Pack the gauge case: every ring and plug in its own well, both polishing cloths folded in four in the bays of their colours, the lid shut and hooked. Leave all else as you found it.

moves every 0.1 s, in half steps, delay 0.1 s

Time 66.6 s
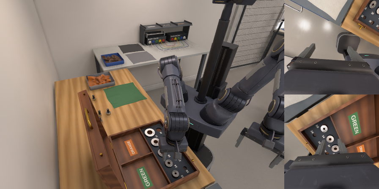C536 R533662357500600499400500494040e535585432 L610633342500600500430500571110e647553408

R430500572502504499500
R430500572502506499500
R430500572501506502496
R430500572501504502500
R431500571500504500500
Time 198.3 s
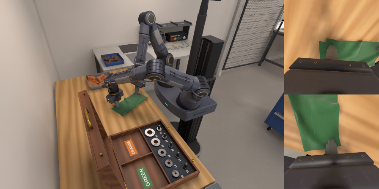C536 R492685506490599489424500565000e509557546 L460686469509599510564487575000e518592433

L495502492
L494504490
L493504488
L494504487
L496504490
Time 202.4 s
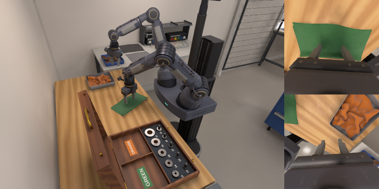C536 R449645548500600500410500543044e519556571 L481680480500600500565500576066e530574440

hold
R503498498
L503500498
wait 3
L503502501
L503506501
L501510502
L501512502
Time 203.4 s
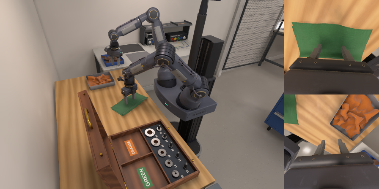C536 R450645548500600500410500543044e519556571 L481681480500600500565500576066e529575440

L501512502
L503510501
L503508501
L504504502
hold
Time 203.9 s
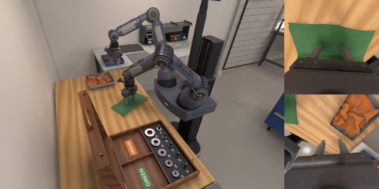C536 R450645548500600500410500543044e519556571 L481685480500600500565500576066e528576441

L502500499
hold
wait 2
L503500501
L503504501
L502506499
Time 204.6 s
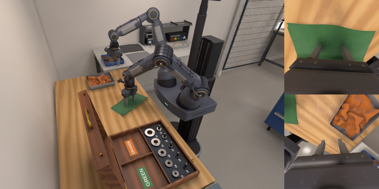C536 R450645548500600500410500543044e519556571 L481685481500600500565500576066e527576441

L502506499
L502506499
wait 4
L503506498500500500492
hold
hold
L502504499
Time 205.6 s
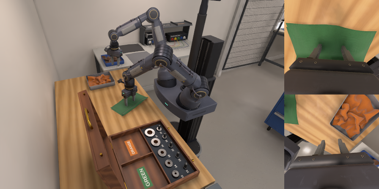C536 R450645548500600500410500543044e519556571 L481686481500600500565500576067e527577442

hold
hold
L503506498500500500493
hold
hold
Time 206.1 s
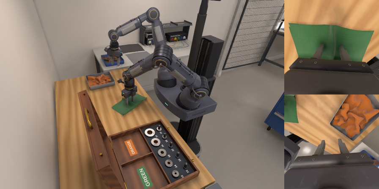C536 R450645548500600500410500543044e519556571 L481686481500600500565500576052e527577442

hold
L503504498500500500493
hold
L504506500
hold
L503506498500500500494
hold
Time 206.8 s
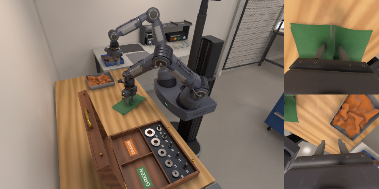C536 R450645548500600500410500543044e519556571 L481686481499600500565500576040e527577442

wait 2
L503504498500500500492
hold
L503506498
hold
L503506498500500500494
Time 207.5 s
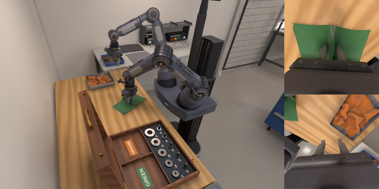C536 R450645548500600500410500543044e519556571 L481686481499600501565500576032e527577441

hold
hold
hold
L504504500499500498492
hold
L503506498
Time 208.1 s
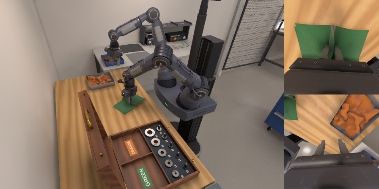C536 R450645548500600500410500543044e519556571 L481686481500600500565500576019e527577442

hold
L503506498500500500494
hold
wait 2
L503506498500500500494
hold
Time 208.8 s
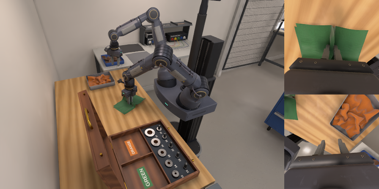C536 R450645548500600500410500543044e519556571 L481686481500600500565500576014e527577442

hold
hold
L504504500500500500495
hold
L504506500
hold
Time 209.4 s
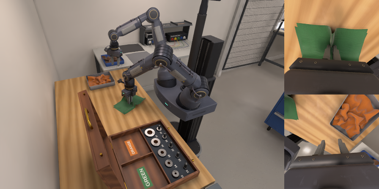C536 R450645548500600500410500543044e519556571 L481686480499600500565500576008e527577442

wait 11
L503498501
L504494500
L504486500
R503496498 L503476501
L502470499
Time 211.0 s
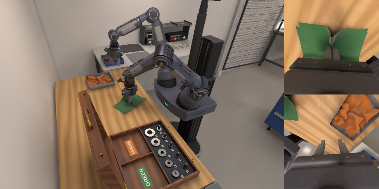C536 R450645548500600500410500543044e519556571 L481684480500600500565500576004e528576441

L502466499
L502466499
L502466499
L502470499
L503476501
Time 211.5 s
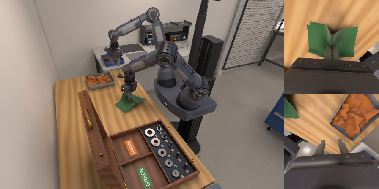C536 R450644548500600500410500543044e519556571 L481675480500600500565500576004e532572440

L503484501
L503490501
hold
hold
hold
L503492498
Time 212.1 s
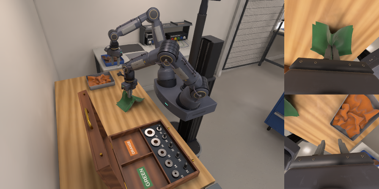C536 R450644548500600500410500543044e519556571 L481672481500600500565500576004e533571440

L503482498
L504470500
L504464500
L502458499
L503456498
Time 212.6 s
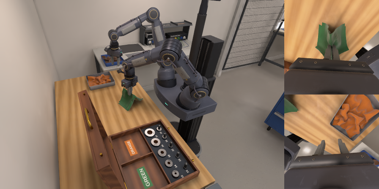C536 R450644548500600500410500543044e519556571 L482664481499600500565500576004e537568439

L504454495
L503454489500498500500
L502458480500494500500
L504462472500490500500
L505468466500490500500
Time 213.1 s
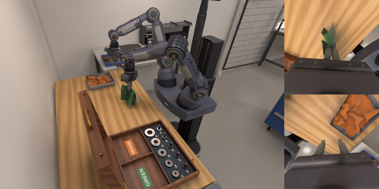C536 R450644548500600500410500543044e519556571 L482652477500600500561500579004e543564437

L504470462500488500500
L503474460500486500500
L504478457500486500500
L505480459500486500500
L506480461500486500500
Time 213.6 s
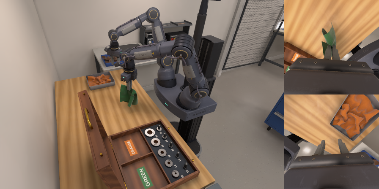C536 R450644548500600500410500543044e519556571 L482646467500600500552500585004e548562434

L506482464498488501500
L504486469500490500500
L502490477500492500500
L500494486500494500500
L501496494
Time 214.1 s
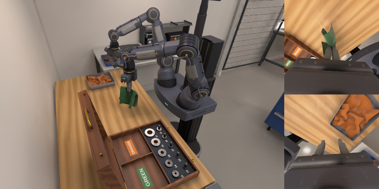C536 R450644548500600500410500543044e519556571 L483643459499600500544500590004e553561431

hold
hold
hold
hold
hold
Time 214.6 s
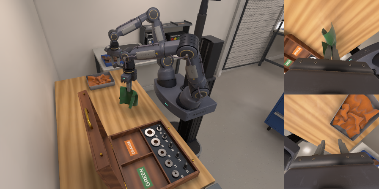C536 R450644548500600500410500543044e519556571 L483642458499600500543500590004e553561431

hold
hold
hold
hold
hold
hold
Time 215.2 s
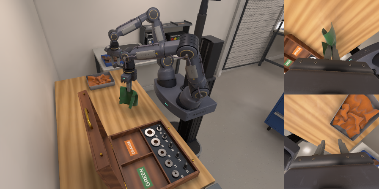C536 R450644548500600500410500543044e519556571 L483642458499600500543500590004e553561431

hold
L504498488500498500500
L506498472498494501500
L510498456498490501500
L512498443497486499500
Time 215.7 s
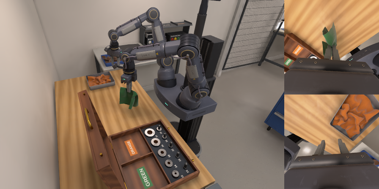C536 R450644548500600500410500543044e519556571 L483642456499600500541501591004e554560430

L514498432499484498500
L514498425497484499500
L515500422497484499500
L516500424497482499500
L516498424497482499500
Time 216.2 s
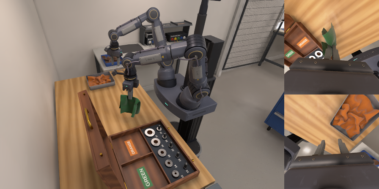C536 R450644548500600500410500543044e519556571 L486642437500600498528502596004e560560426

L514496425497484499500
L514496425497482502500
L515498427497482502500
L517500426497482499500
L515500429497484499500
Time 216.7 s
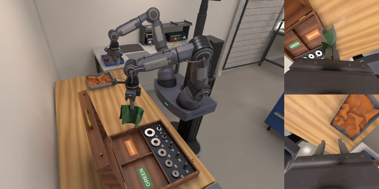C536 R450644548500600500410500543044e519556571 L490642416500600495511505599004e564560422

L514498428497484499500
L514498425497484499500
L516498424497482499500
L517498426497482499500
L517498426496484500500
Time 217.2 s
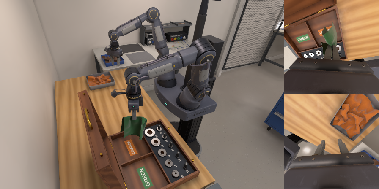C536 R450644548500600500410500543044e519556571 L494642393502600493493507600004e565562417

L518496427496484500500
L521496428494486499500
L525498428494488499500
L527498426493490500500
L529498425492492498500
